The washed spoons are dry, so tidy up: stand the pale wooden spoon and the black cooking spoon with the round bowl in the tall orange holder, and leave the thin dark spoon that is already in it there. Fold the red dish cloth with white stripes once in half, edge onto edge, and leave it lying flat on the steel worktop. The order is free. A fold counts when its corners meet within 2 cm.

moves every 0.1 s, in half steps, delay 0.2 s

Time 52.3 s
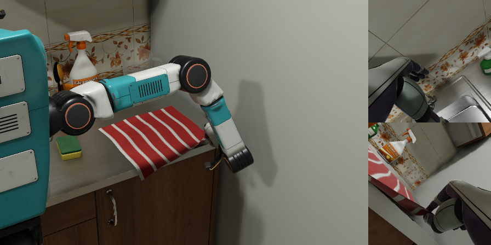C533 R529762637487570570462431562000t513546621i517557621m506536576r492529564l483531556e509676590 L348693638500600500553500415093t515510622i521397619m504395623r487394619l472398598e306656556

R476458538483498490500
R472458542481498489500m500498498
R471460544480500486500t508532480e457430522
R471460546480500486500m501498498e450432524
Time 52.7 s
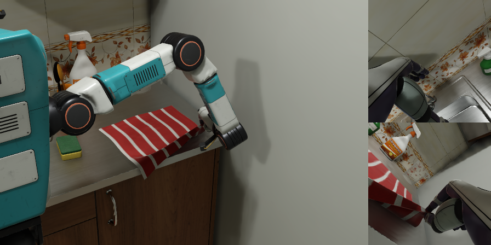C533 R523753646494580559456445571000t512546620i517556621m506535574r492529564l483531556e503661594 L348693638500600500553500415093t515510622i521397619m504395623r487394619l472398598e306656556

R466464555477500487500e448438523
R460478565476500485500e447450525
R456492572474500484500m500498498e445464530
R453504575472500483500e445480534
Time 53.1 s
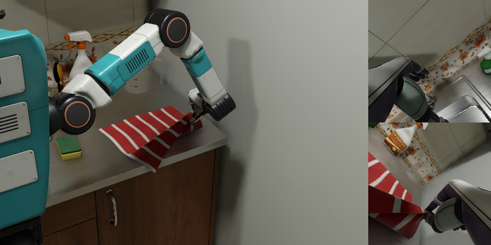C533 R517747657502588547451460578000t512546620i517556621m507535574r492529564l483531556e492648599 L348693638500600500553500415093t515510622i521397619m504395623r487394619l472398598e306656556

R452514577474500484500e448494538
R451526579476500485500e450512543
R460526565482500487500e461518537
R479514532e480512520
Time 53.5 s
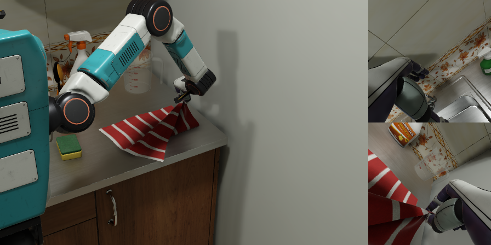C533 R507751673513595528448482583000t512546620i517555621m506535573r492529564l483531556e480646607 L348693638500600500553500415093t515510622i521397619m504395623r487394619l472398598e306656556

hold
hold
hold
R500500500
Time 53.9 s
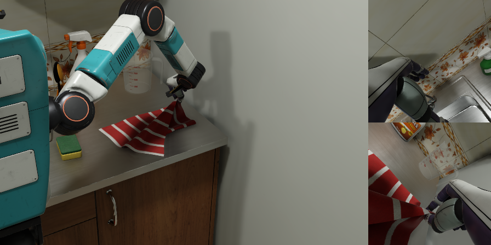C533 R504753677515596525447487584000t512546620i517555621m506535573r492529564l483531556e478648610 L348693638500600500553500415093t515510622i521397619m504395623r487394619l472398598e306656556

hold
hold
R485516524493500497500
R472534549484500491500
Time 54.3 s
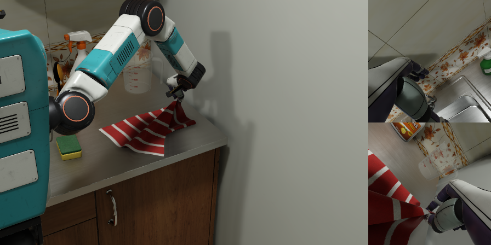C533 R504753677515596525447486584000t512546620i517555621m506535573r492529564l483531556e478648610 L348693638500600500553500415093t515510622i521397619m504395623r487394619l472398598e306656556

R470540552483500488500
R474534539488500492500
R482528525495500496500e494528513
R490522517498500499500t509532480m501499499e518522499
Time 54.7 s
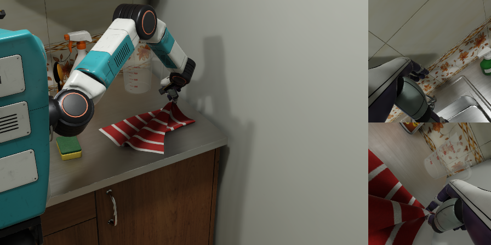C533 R498761687521597514447499585000t511546620i517555621m506535573r492529564l483531556e471656617 L348693639500600500553500415093t515510622i521397619m504395623r487394619l472398598e306656556

R496512509t508523487i504475488m501499501r500500502l501499504
R499502502t505503497i500493497m500500507r500501509l500500510
Rt504489501i498505501m500499511r500501508l500501512
Rt504487502i498508502m500500510l500501507
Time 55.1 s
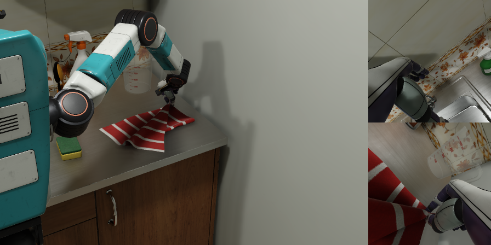C533 R497764689522597513447500585000t511545620i517555621m506535574r492529568l483530560e473659617 L348693639500600500553500415093t515510622i521397619m504395623r487394619l472398598e306656556

Rt505488502i499509502r500501503
Rt501495501i499504501m500501503r500501503l500501502
Rt500499500m500502503
R500498500t499500500i500501500r499501503l500501502
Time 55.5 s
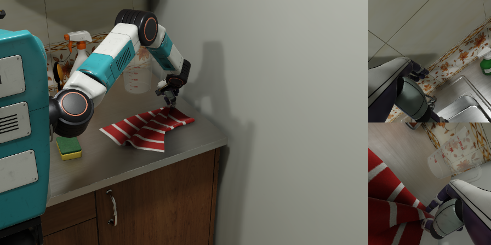C533 R497764689522597514447500585002t516532622i516563622m506535584r492530575l482531567e473659617 L348693639500600500553500415093t515510622i521397619m504395623r487394619l472398598e306656556

R497496507505500502500t500498500i500502500l500501502
R492494514511500505500t500499500i500501500
R489494515514500508500t500496500i499504501
R488490517516500509500t500499500i500501500l500500501
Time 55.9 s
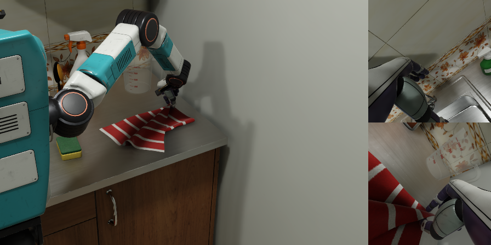C533 R496764691520596517447496585004t515531622i516564623m506537587r491531578l482533569e475659616 L348693639500600500553500415093t515510622i521397619m504395623r487394619l472398598e306656556

R491482516514500508500t500496500i500504501
R492472512512500508500t500498500i500502500
R499458502510500507500t500495500i500505500e511476485
R505446489508500506500t500499500i500501500l501500501e507460479
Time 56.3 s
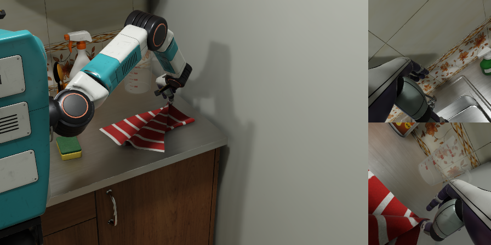C533 R494759695513595528448483584010t515527622i515568623m506537587r491531578l482533570e481659612 L348693639500600500553500415093t515510622i521397619m504395623r487394619l472398598e306656556

R512440474t500496500i500504500e503448475
R518442460502500501500t500498500i499502500e496444474
R525450445t500494500i499505500l500500501e498444471
R530464433t500498500i500501500e504452467
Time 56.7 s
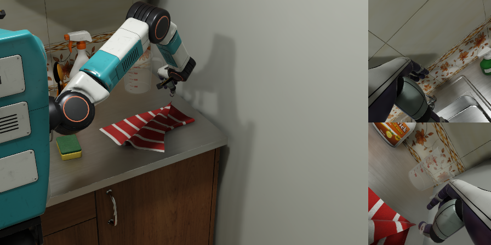C533 R496748690511594531448479583014t515524622i515571623m506537587r491531579l482532570e481648607 L348693639500600500553500415093t515510622i521397619m504395623r487394619l472398598e306656556

R535476428t500496500i500504500e508460467
R536486431t500499500i500501500e510470472
R531492441t500496500i500505500e509482480
R524498456t500493500i500507500
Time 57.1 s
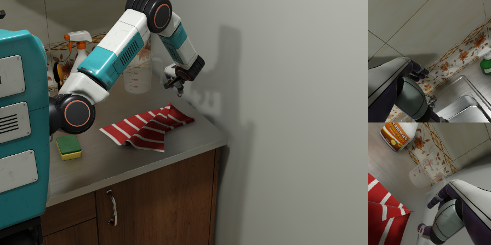C533 R503742675511594531448479583020t515520622i515574623m506537587r491531579l482532570e483639600 L348693638500600500553500415093t515510622i521397619m504395623r487394619l472398598e306656556

R513500477t500490500i500510500
R505500494t500489500i500511499
Rt500489500i500511499
Rt500489500i500510498
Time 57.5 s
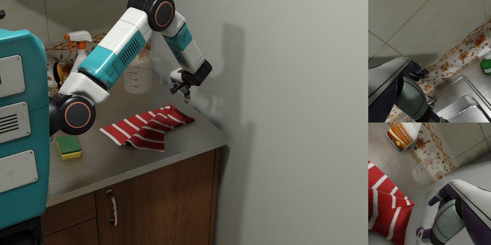C533 R507741669511594531448479583034t515511622i515585623m506537587r491531579l482532570e485638598 L348693638500600500553500415093t515510622i521397619m504395623r487394619l472398598e306656556

hold
hold
R473508486506498511500t500501500i500499501
R448520474512494523500
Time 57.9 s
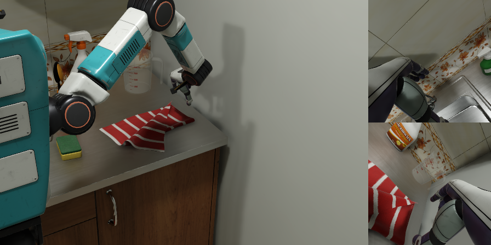C533 R507742669511594531448479583050t515501622i515594621m506537587r491531579l482532570e484638598 L348693639500600500553500415093t515510622i521397619m504395623r487394619l472398598e306656556

R440526468514492528500t500503500e535522485
R439526470514492528500t501509500i501492501m500499499r500500498l501500499e533528491
R439526470514494528500t501500500i500499500m500499500r500500499l500500501e535532490
R439524470514494528500t501502500i500497501l500500501e535538490
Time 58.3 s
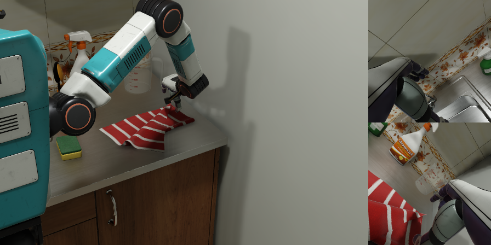C533 R492747663489591541450460577041t515506622i516588622m506536586r491531578l482532570e492642595 L348693639500600500553500415093t515510622i521397619m504395623r487394619l472398598e306656556

R441524471514492528500t500501500i500497501m500500501e534544493
R444528473513492525500i500496501
R464534482508496517500t500503500
R488540492t500503500
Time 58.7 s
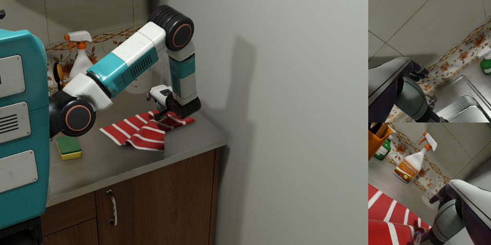C533 R479753657471583548456444570038t515507622i516586623m506536587r491531578l481532570e499651593 L348693639500600500553500415093t515510622i521397619m504395623r487394619l472398598e306656556

R500538500
R500532500t500503500i500493501m500500499r500500499l501500500
R500522500t500510499i500486500m500499496r501499496l501500497
R502516496t499500500i500501500m500501500r500500499l501501500
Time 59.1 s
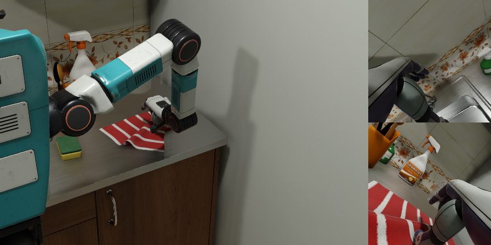C533 R478760657469582548457443570035t515510622i516584623m506536587r491531578l482532570e503660594 L348693639500600500553500415093t515510622i521397619m504395623r487394619l472398598e306656556

R508508488t500501500i500499500m500500501
R514502480t500495500i500508499m500501502r500500501
R517502472t500493500
R518502469t500491500l500500501
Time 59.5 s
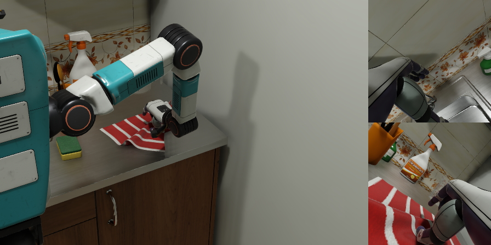C533 R480762654470582549457443570028t515516622i516582623m506536587r491531578l482532570e503661593 L348693638500600500553500415093t515510622i521397619m504395623r487394619l472398598e306656556

R519500467t499491500
R522502466t499491501
R523502464t499491501
R523504464500500500500
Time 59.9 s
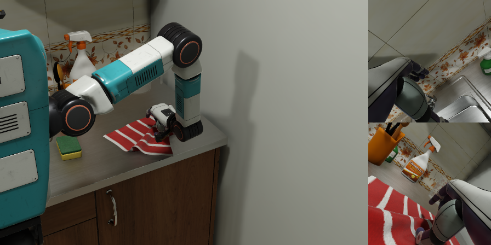C533 R484762648470582549457443570032t515513621i515584622m506536587r491531578l482532570e503660593 L348693638500600500553500415093t515510622i521397619m504395623r487394619l472398598e306656556

R523504464t500490500
R520504465
R513498475t500489500
R505490489
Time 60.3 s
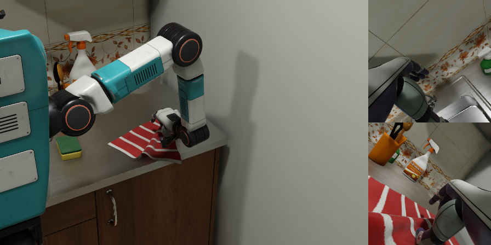C533 R488762641470582549457442569033t515512622i515585622m506536587r491531578l482532570e503660593 L348693638500600500553500415093t515510622i521397619m504395623r487394619l472398598e306656556

R501476498t500491500
R502466496e484474506
R508470468t500503500
R515480443t500507500
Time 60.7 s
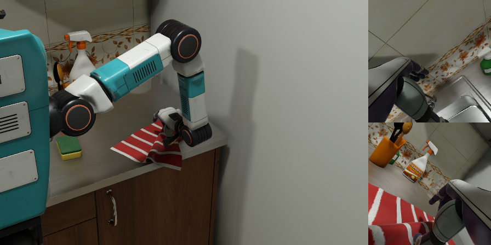C533 R489757639470582549457443570043t515502622i515585622m506536587r491531578l482532570e501656593 L348693639500600500553500415093t515510622i521397619m504395623r487394619l472398598e306656556

R519486429
R519488429t500504500
R520490432
R520496437
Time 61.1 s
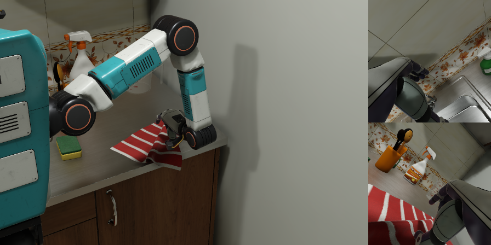C533 R493754625470582549457443570036t515509622i515585622m506536587r491531578l482532570e501653593 L348693638500600500553500415093t515510622i521397619m504395623r487394619l472398598e306656556

R521510444
R523524453
R524530461
R523530464
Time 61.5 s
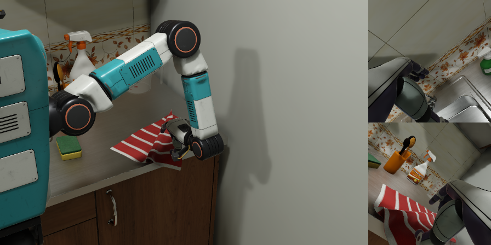C533 R498756613470582549457443569035t515510622i515585622m506536587r491531578l482532570e503658592 L348693638500600500553500415093t515510622i521397619m504395623r487394619l472398598e306656556

R513518477
hold
hold
hold
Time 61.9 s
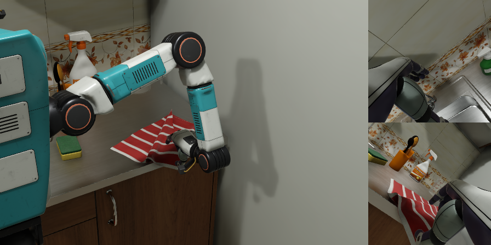C533 R501760608469582549457442569035t515510622i515585622m506536587r491531578l482532570e506663591 L348693638500600500553500415093t515510622i521397619m504395623r487394619l472398598e306656556

R494476524
R487456549
R479458561
R476472564e476462509
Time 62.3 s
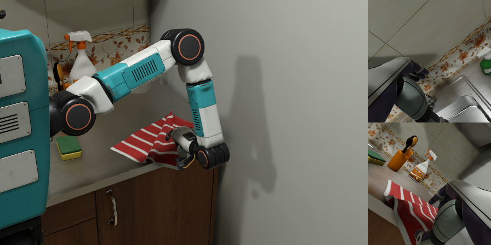C533 R499755614470582549457443569035t515510622i515585622m506536587r491531578l482532570e503657592 L348693638500600500553500415093t515510622i521397619m504395623r487394619l472398598e306656556

R476486568
R474498572
R472502573
R474506567
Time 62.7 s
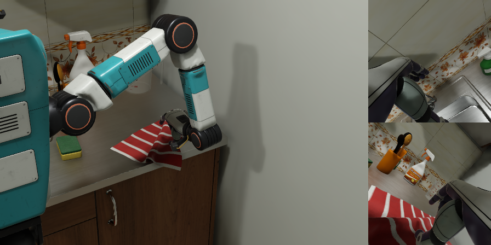C533 R494752628469582548457443570035t515510622i515585622m506536587r491531578l482532570e500652593 L348693639500600500553500415093t515510622i521397619m504395623r487394619l472398598e306656556

R484522541
R494536513
R500536500
R501530498
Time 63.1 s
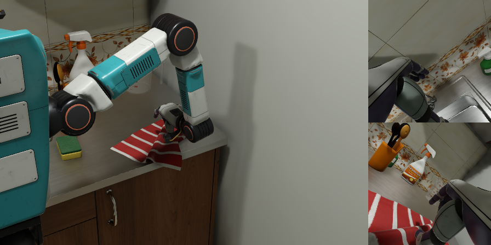C533 R490757638469582548457443570035t515510622i515585622m506536587r491531578l482532570e501655593 L348693639500600500553500415093t515510622i521397619m504395623r487394619l472398598e306656556

R501524498
R500518500
R496508505
R491504511
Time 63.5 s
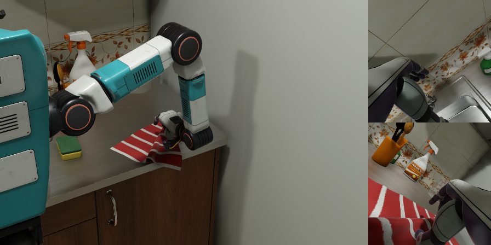C533 R490762638470582549457443569032t515513621i515585622m506536587r491531578l482532570e503660593 L348693638500600500553500415093t515510622i521397619m504395623r487394619l472398598e306656556

R488504517t500496501
R489502519t500495501
R489502519
R489502519t500493500
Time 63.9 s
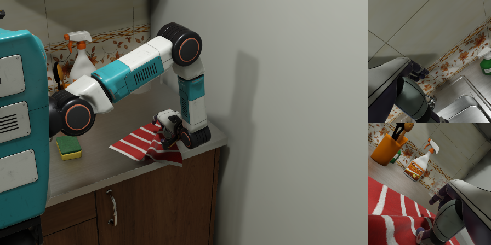C533 R488762641470582548456443570032t515514622i515585622m506536587r491531578l482532570e503660593 L348693638500600500553500415093t515510622i521397619m504395623r487394619l472398598e306656556

R492496512
R497490503t500493500
R498476499e486480507
R503466493e482470505
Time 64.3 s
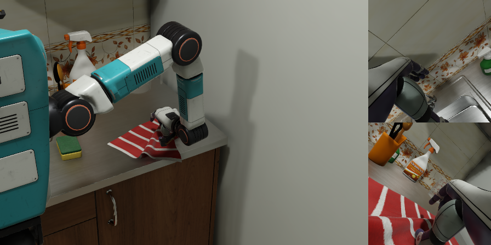C533 R486761644470582548457443570037t515509622i515585622m506536587r491531578l482532570e503659593 L348693639500600500553500415093t515510622i521397619m504395623r487394619l472398598e306656556

R521468463t500502500
R542474431t500503500
R553478416t500503500
R553486416t500502500
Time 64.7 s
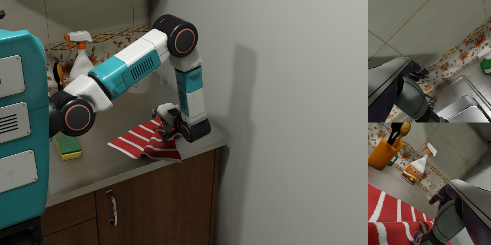C533 R491754636470582549457443570037t515508622i515585622m506536587r491531578l482532570e500653593 L348693639500600500553500415093t515510622i521397619m504395623r487394619l472398598e306656556

R547504425
R541522433
R540534437
R534536443
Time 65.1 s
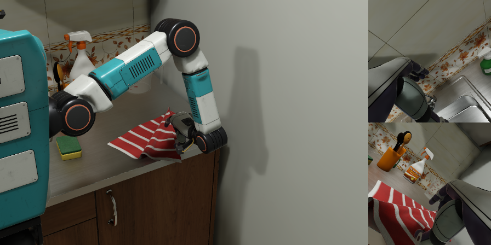C533 R501755620470582549457443569035t515510622i515585622m506536587r491531578l482532570e503657592 L348693638500600500553500415093t515510622i521397619m504395623r487394619l472398598e306656556

R520522465
hold
R501500498
hold
